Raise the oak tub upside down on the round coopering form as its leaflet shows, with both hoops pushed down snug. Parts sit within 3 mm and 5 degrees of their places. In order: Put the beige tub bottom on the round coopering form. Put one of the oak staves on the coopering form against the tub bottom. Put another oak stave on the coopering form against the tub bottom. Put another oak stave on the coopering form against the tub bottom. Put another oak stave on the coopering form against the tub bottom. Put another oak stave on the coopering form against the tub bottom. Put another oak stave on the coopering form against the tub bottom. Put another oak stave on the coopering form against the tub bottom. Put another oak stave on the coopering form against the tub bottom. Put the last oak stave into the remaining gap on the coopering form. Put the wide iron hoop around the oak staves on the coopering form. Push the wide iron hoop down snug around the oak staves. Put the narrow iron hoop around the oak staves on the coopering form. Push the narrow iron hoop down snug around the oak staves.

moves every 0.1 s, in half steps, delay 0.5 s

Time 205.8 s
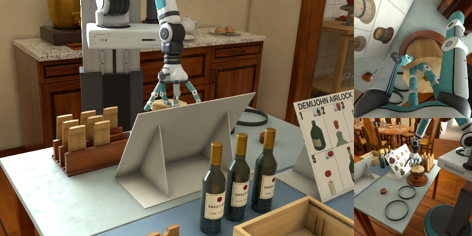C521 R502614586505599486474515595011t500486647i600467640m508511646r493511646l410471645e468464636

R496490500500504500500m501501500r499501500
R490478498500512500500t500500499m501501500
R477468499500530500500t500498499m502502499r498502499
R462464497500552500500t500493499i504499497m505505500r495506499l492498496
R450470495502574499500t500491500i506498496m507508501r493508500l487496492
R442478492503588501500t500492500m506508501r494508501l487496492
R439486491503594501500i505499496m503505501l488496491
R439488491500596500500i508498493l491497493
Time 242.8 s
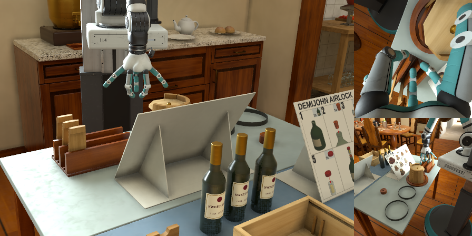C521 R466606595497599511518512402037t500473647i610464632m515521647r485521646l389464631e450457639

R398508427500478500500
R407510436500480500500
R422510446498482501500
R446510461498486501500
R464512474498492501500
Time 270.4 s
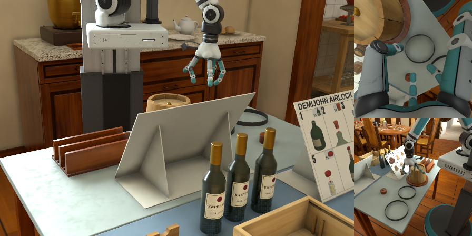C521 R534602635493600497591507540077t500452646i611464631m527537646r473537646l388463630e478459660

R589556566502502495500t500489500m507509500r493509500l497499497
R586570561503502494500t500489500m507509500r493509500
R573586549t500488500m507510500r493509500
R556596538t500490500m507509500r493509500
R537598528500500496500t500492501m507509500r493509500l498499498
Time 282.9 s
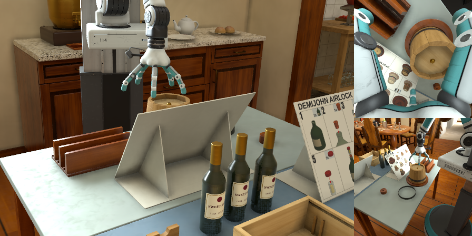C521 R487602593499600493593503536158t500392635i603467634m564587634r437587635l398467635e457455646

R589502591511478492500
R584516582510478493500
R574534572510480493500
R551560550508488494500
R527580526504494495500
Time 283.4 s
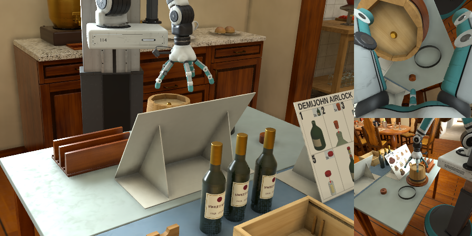C521 R513602618507600501583494556158t500392635i603467634m564587634r437587635l398467635e465454654

R505598506
R496604497
R493590495
R494566497
R493544499
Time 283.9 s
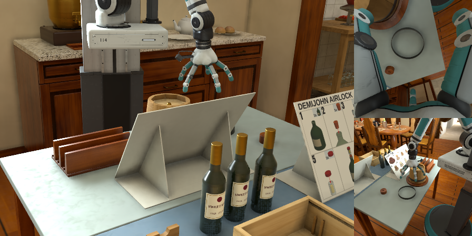C521 R534612639510599510571485569158t500392635i603467634m564587634r437587635l398467635e483463656

R495530498
R496520497
R495512498
R495510498504498498500t500498499
hold
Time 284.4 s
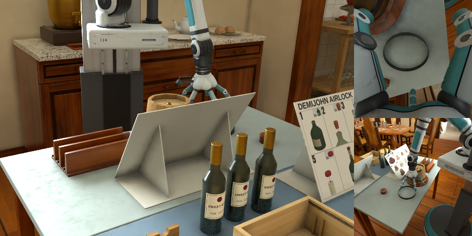C521 R534633639511599511570484569158t500392635i603467634m564587634r437587635l398467635e494476649

Rt500497499
Rt500497499
R499504494t500499499i498501501m499499501r501499501l502500501
R502496495t500503503i495502504m497496504r503497504l505501504
R507488496507502496500t500504503
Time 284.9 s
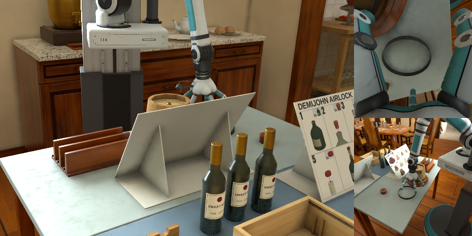C521 R533637639509599508570488571158t500394635i603467634m564587634r437587635l398467635e497479649

R521476498504490500500i497501503m497496503r502496503l504501503
R536470499497476504500t500502501i499500501m499499501l502501501
R542484498490468507500t500504502i494502503m496495503r504494504l506502503
R540506495487466509500t500499500i499500501m500501500r501500501l501500501
R529530491488472507500t500499500i499500501m501500500r500501500l499500500
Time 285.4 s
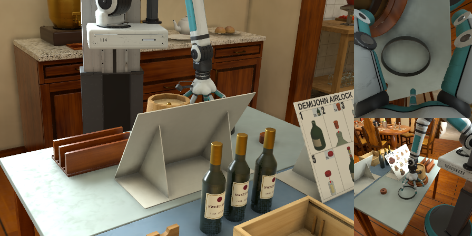C521 R533637639509599508569488571158t500393635i601467636m563586636r438586636l399467636e497479649

R517546493493482504500t500503502i494502503m497496503r503495503l505502503
R507544496496490500500t500502501i500500501m500500501r499501499l499500500
R504532498497496499500t500501501i501499499r499501499
R500518500m501502499
R498506501
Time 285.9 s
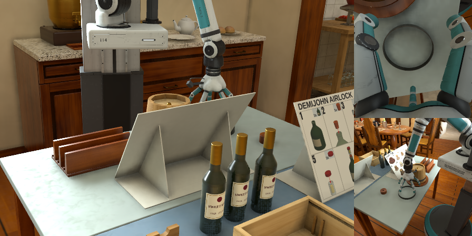C521 R542634638502600504554496584158t500398639i596469640m559581640r442580641l405469640e500480653

R496502502
Ri501500500
hold
hold
R498514501500498500500t500505503i497501502m498496503r502498502l505502503
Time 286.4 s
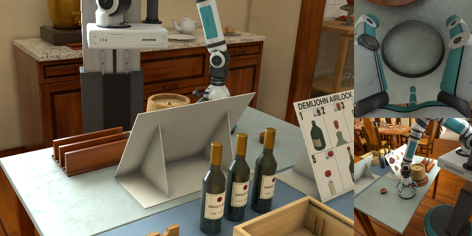C521 R545644637500600500546500589158t500398640i596468640m559582640r441581640l404469640e506489652

R498528501t500508505i494502504m496493505r504495504l508503505
R498530501500498500500t500511506i491503506m494491506r506492506l511504506
R498522501t500511504i490504505m493491504r506491505l511504504
R498510501t500509502i489504503m493491502r506491503l511503502
Rt500501500i496501501m499498501r501498501l504501502
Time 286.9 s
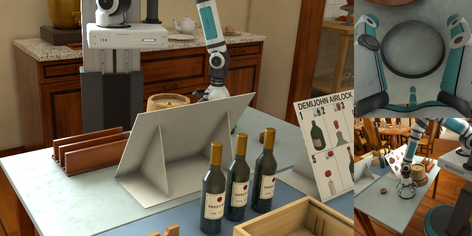C521 R545645637500600500546500589158t500398640i597468639m559582640r441582640l404469640e506489652

Rt500498500i496501502m497496503r502497502l510503504
Rt500503501i490503504m492490505r507491504l517505506
Rt500508502i485505505m489486506r510487505l520507506
Rt500507502i484505505r509487505l520507506
hold
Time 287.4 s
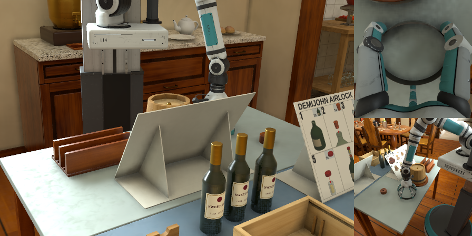C521 R545651637500600500545500590158t500410645i586472645m554573645r446574645l414472645e509494651

R496494500
R496482500i485506505
R497454499r508489504
R496426500
R491398496
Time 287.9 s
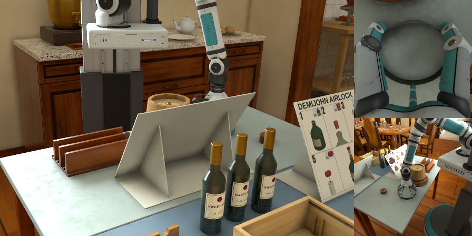C521 R545651637500600500545500590158t500410645i586472646m553572646r448572646l416472646e509494651

R486382491
R476376485
R464380478
R447388464
R431402450
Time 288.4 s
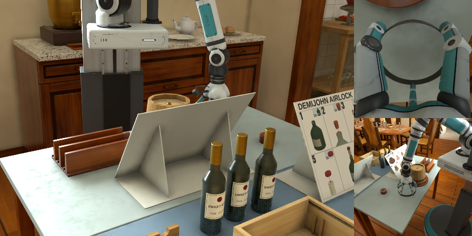C521 R544636636500600500545500590158t500410645i586472646m553572646r448572646l416472646e502482653

R413430437
R399458429
R394484427
R395502429
R406514437
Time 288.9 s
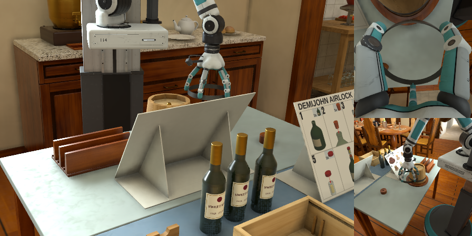C521 R535608630501600500544500590158t500410645i586472646m553572646r448572646l416472646e484464656

R420518447
R442520463
R463522477
R482516487
R493508495
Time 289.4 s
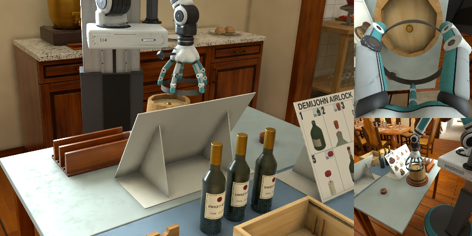C521 R508602611501600501544499590158t500410645i586472646m553572646r448572646l416472646e466456652

R496502502t500507502m491488504l519508505
hold
R498498501
hold
hold
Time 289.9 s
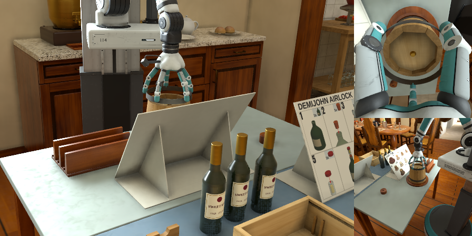C521 R498607603500600501544499590158t500410645i586472646m553572646r448572646l416472646e463458645

hold
R499506503
R499516503
R499530503
R497540504
R497538504
